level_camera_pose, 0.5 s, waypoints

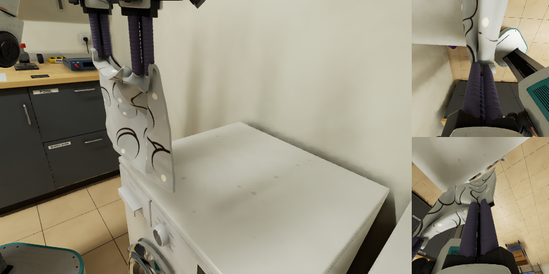R -103 76 410, 0 100 1, 81 0 -59, 9. L -242 74 579, 0 100 0, -57 0 -82, 9. Camera 406, 3 44 90, 100 -6 0
R474519352500600501581500441009 L439519395500600500443500418009

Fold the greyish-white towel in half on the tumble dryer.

R474519352500600501581500441004 L439519395500600500443500418004
